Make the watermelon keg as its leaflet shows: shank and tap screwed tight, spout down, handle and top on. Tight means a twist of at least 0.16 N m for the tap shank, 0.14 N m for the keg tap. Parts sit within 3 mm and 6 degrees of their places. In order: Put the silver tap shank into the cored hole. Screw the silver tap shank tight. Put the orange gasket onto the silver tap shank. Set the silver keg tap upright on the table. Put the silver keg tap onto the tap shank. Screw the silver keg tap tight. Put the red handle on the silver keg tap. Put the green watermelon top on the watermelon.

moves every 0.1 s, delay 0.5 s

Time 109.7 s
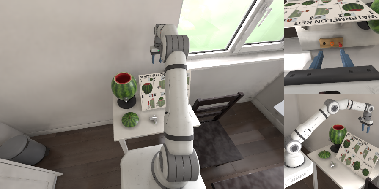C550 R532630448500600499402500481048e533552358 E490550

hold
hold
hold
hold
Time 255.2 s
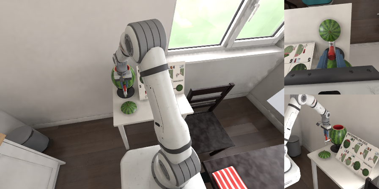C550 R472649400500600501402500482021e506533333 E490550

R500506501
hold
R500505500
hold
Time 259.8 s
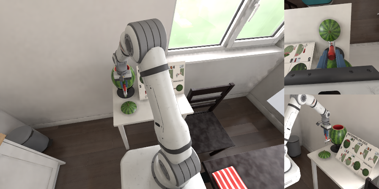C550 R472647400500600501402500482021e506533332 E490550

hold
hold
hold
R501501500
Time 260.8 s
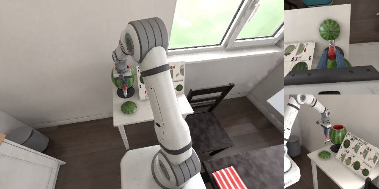C550 R472645400500600501402500482021e506532332 E490550

R500502500
R500502500
R500502500
R500502500
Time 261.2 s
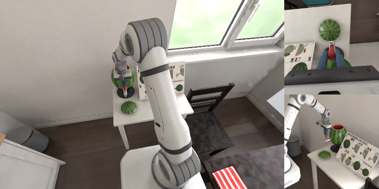C550 R472646400500600501402500482021e506532332 E490550

R500502499
R500502499
R500502499
R500502500
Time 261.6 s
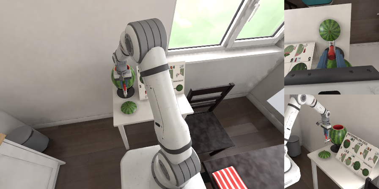C550 R472647400500600501402500482021e506533332 E490550

R500502500
R500503500
hold
R500502500
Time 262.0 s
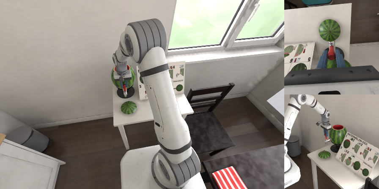C550 R472648400500600501402500482021e506533332 E490550

R500502500
R500502500
R500502500
R500502500
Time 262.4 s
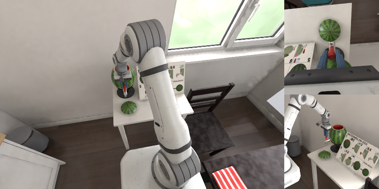C550 R472649400500600501402500482021e505534333 E490550

R500500500
hold
hold
hold
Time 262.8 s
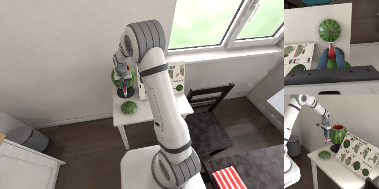C550 R472650400500600501402500482021e505534333 E490550

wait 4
R500502500
hold
R500503500
hold
hold
R500503501
hold
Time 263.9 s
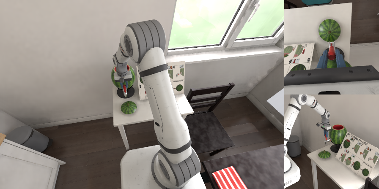C550 R472650400500600501402500482021e505534334 E490550

hold
hold
hold
hold
hold
R500502501
R500501501
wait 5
R500501500
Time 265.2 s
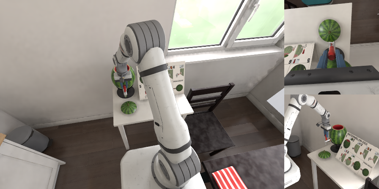C550 R472650400500600501402500482021e505534334 E490550

hold
hold
R500500500
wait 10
R500499500
R500498500
hold
hold
hold
hold
hold
R500501500
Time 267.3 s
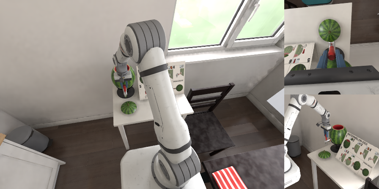C550 R472650400500600501402500482021e505534333 E490550

hold
R500501500
hold
hold
R500500500500500500518
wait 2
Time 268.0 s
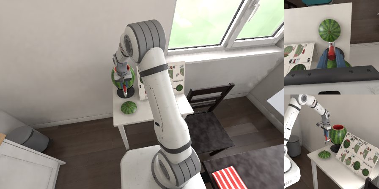C550 R472650400500600501402500482021e505534334 E490550

hold
hold
hold
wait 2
R500492499
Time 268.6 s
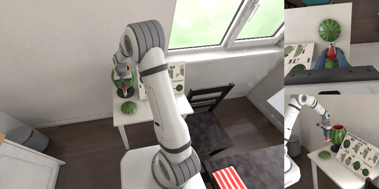C550 R472650400500600501402500482039e505534334 E490550

R500483499
R500472500501500501500
R500467499502499501500
R501471492506496503500
R502482482509493504500
R505500475509491504500
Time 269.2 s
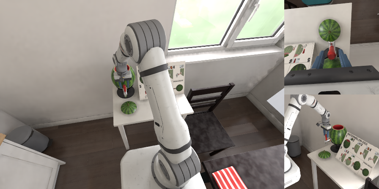C550 R472647400500600501402500482039e506533332 E490550

R506515474508491503500
R506527478508492503500
R505531481509493503500
R505532483510493504500
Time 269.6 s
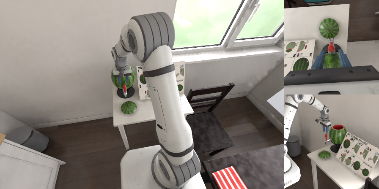C550 R472637397496600508403498477039e510526323 E490550

R504531485512493504500
R503526488514494505500
R501519490516494506500
R500511495517495507500
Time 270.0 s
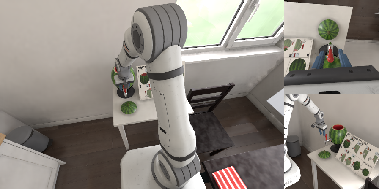C550 R474645388490598519406497466039e512522318 E490550

R499505499517496507500
R498499503516498507500
R498496504514498506500
R498495504510499505500
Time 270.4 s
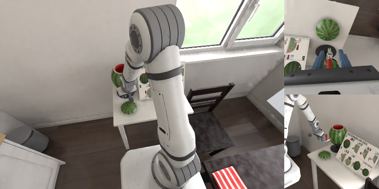C550 R475656383481591536410498457039e511523319 E490550

R498497503507499503500
R499498502504500502500
hold
hold
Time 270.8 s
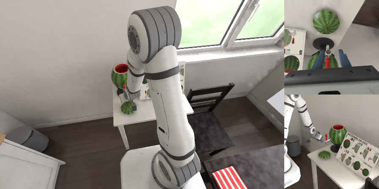C550 R475656383471579554412500453039e510524320 E490550

hold
hold
R501507501
R503516502500500500503
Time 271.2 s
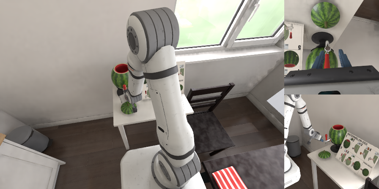C550 R474656384468575558412500452039e509525321 E490550

R504528503499501500500
R505536503499501499497
R504540502499501499500
R503539502499502499500
R504535503
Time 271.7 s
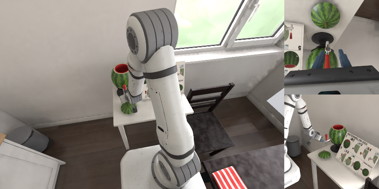C550 R474657384468575558412500452039e509525322 E490550

R505530504499501500500
R504522503499501500500
R502515502
R501508500
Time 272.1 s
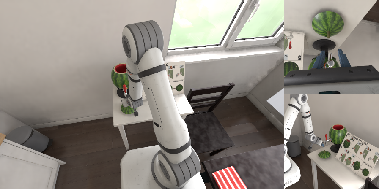C550 R476673386470576558411500454037e502538336 E490550

hold
hold
hold
hold
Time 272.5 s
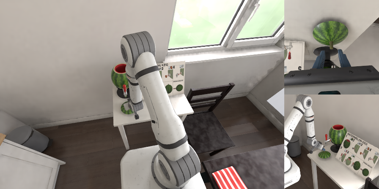C550 R478683387471577557411500455037e499546344 E490550

R499501501
R498502502
R498503503
R498504504
R499504504
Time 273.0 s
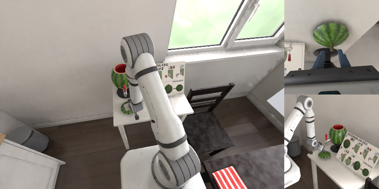C550 R478684387471577557411500455037e499547344 E490550

R499505504
R499504503
R498504503499500499500
R498504503
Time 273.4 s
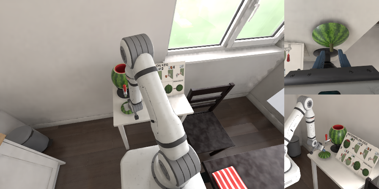C550 R477685388471577557411500455037e499548345 E490550

R498505504
R499505504
R499504504
R498504503
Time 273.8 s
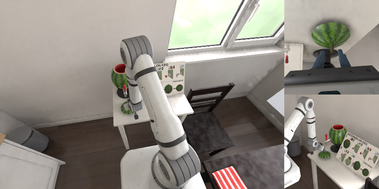C550 R477687389471577557411500455037e498550346 E490550

R498505503
R498505503
R498504504
R498504504
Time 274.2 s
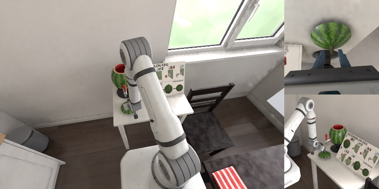C550 R476689391472577557411500455037e498551347 E490550

R498503503
R499502501
hold
hold
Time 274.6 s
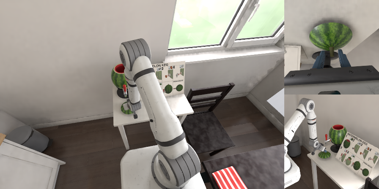C550 R475691392472577557411500455037e497553348 E490550

R500500500
hold
R500500500500499500493
hold
R500500500500500500500
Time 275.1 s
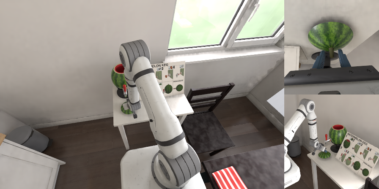C550 R474692393472577557411500455037e497554349 E490550

R500500500500500500493
hold
R500499500500500500493
hold
R500500500500500500493
hold
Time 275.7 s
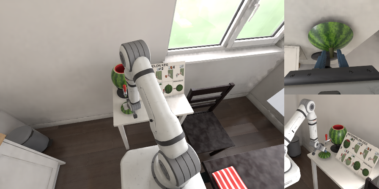C550 R474692393471577556411500455024e497554349 E490550

R500500500500500500495
hold
hold
hold
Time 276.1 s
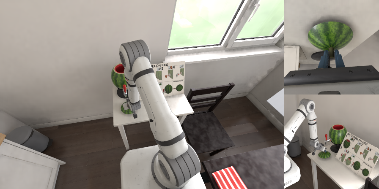C550 R474692393471577556411500454013e497554349 E490550

hold
R500498500
R500495499
R500491498
R501488496
R501488493
R502489491
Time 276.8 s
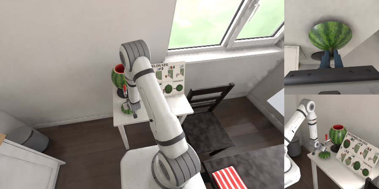C550 R474692393471577556411500454012e497554349 E490550

R501491492
R501494494
hold
hold
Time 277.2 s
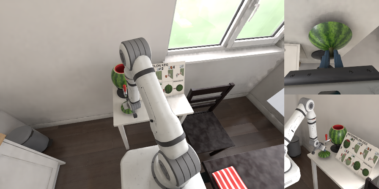C550 R475688392471578556411500454012e498551347 E490550

hold
R503497492
R506495483500499500500
R508490475
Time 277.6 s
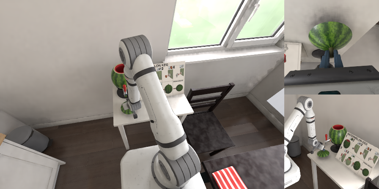C550 R475686389471577556411500455012e498548345 E490550

R508484472500499500500
R507477475500499500500
R506471480
R504465488
R503460493
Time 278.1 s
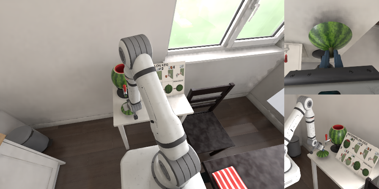C550 R477685385471577556411500454012e498546343 E490550

R501457497
R501456499
R501456500
R501456499
